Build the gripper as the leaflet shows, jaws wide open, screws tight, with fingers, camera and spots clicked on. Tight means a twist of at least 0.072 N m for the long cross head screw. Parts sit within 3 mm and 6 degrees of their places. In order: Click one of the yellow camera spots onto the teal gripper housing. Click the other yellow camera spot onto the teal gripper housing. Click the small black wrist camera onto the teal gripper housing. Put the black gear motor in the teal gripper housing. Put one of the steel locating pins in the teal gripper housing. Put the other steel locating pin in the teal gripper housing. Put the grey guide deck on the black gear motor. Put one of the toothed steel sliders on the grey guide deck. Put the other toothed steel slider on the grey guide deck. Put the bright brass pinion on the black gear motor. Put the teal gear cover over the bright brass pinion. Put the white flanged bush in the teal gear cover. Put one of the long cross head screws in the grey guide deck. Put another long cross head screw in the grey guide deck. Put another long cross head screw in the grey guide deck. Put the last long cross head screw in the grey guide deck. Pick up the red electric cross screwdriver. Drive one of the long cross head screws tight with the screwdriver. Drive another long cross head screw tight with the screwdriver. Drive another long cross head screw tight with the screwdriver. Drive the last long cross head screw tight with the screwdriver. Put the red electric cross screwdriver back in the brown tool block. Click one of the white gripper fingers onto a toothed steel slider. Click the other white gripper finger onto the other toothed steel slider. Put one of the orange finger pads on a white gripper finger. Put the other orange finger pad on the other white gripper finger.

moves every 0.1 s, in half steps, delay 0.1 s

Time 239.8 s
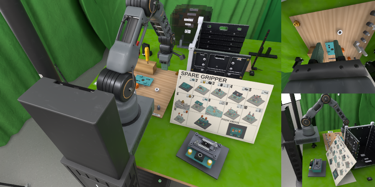C545 R524672474500600499461499408032e496558426

R566554586502496499500
R568556579500496500500
R571562572
R569570565502498499500
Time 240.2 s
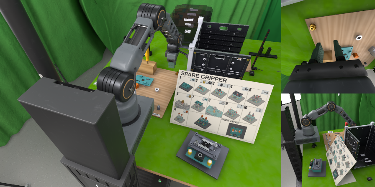C545 R538685493499600499464498407032e504577437

R556572549
R535566530502498499500
R516548514
R507526504
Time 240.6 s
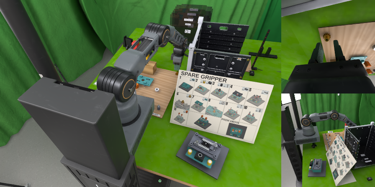C545 R548698502499600499465499406032e509600443

R504508501
hold
hold
R500514500
R500528500
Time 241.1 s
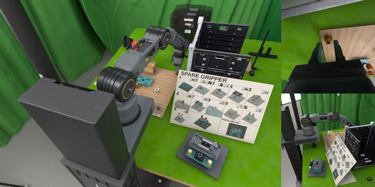C545 R548700503499600500465499406032e510604443

R500536500
R500534500
R500522500
hold
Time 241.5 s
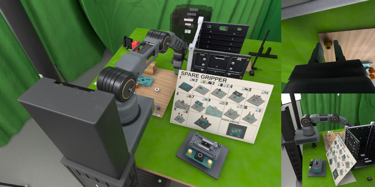C545 R548706503499600500465499406032e510610443

hold
R500500500500500500468
hold
hold
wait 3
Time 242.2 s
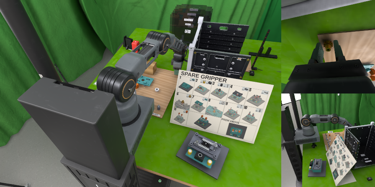C545 R548708503499600500465499406032e510611443

hold
hold
hold
hold
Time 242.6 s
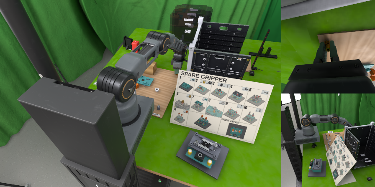C545 R548708503499600500465499406013e510611443

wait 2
R500494500
R499482498
R496456493
R490428484
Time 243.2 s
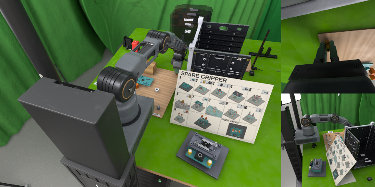C545 R548705502499600500465499406013e510609443

R482408472
R478398462500498500500
R478394456
R478394454
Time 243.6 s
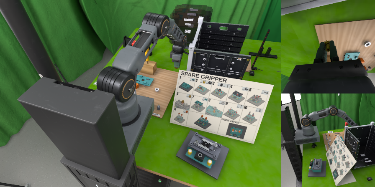C545 R544686496500600501466501406013e508588440

R479396452
R479396452
R481396451498498501500
R483394451
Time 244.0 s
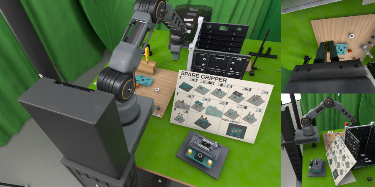C545 R540664486500600501466501406013e503567430

R484394448
R484396448
R486398448498498501500
R488398445
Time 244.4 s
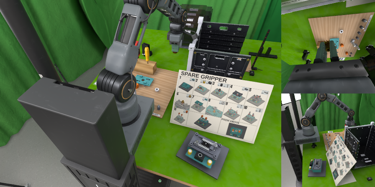C545 R537642476500600500467500406013e495552417

R490400439
R490406432498498501500
R492414423
R496424414498498501500
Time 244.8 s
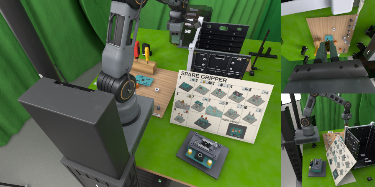C545 R534622463500600500469500405013e487542403

R501442402
R505462393499498502500
R508494390499496502500
R513524391498496501500
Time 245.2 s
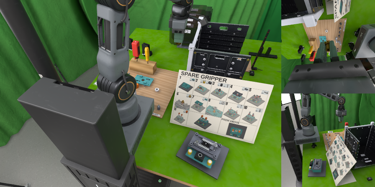C545 R535611442499600500470500405013e477536388

R517548398
R521562406498498501500
R521570408
R524572409499498498500
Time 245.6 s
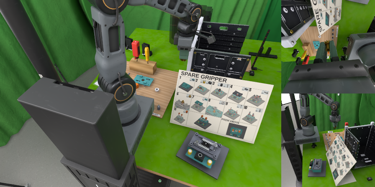C545 R538622421499600500472500404013e473535382

R524570411499496498500
R526570410
R528572410498498501500
R528572410498498501500
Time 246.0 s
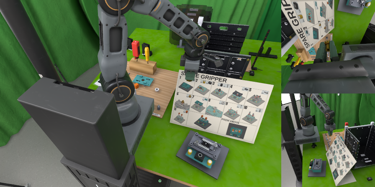C545 R543637403499600501474500404013e478536381

R528572410
R528572410499498498500
R528572410
R528572410498496501500
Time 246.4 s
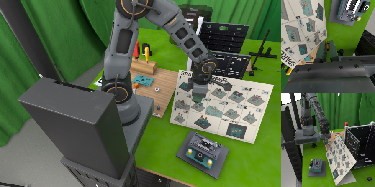C545 R549652384499600501475501403013e490538380

R528572410
R526574410
R523576413499498498500
R520580420
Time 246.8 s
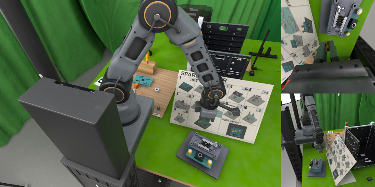C545 R554667366499600501476500403013e506545373

R517580438
R512574458498498501500
R505550480
R502526493
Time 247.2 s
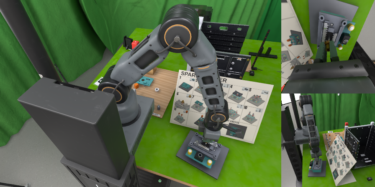C545 R557681355499600501477500403013e519556364

hold
hold
hold
R498502501
R498506501
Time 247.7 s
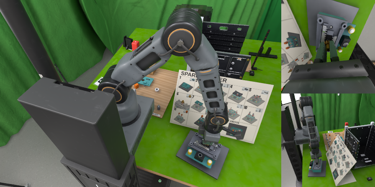C545 R557684354499600500478500402013e521558363

R500516500
R500524500
R500526500
R500522500
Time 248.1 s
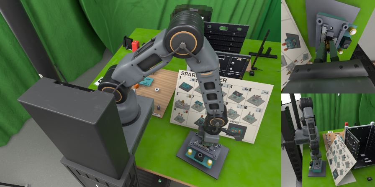C545 R557688354499600500478500402013e523560363

R500512500
R500504500
hold
hold
R500502500500500500510
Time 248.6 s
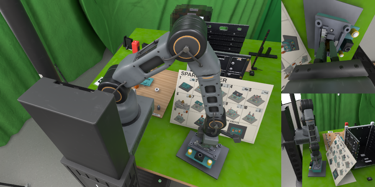C545 R557690354499600500478500402013e525563362

R500502500500500500506
hold
hold
R500492500
R500482500
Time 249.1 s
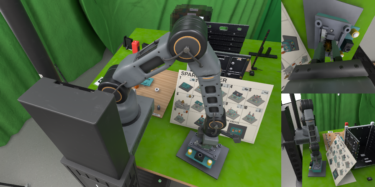C545 R557691354499600500478500402021e525563362

R496462507
R488438524
R478424543500502500540
R469424562500504500540
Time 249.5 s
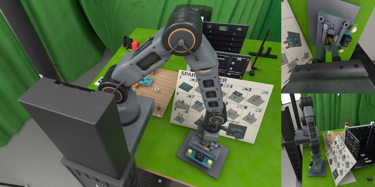C545 R556683356499600500478500402019e520557365

R462432574500504500540
R459436581500504500540
R456440584500504500540
R456440584500504500540
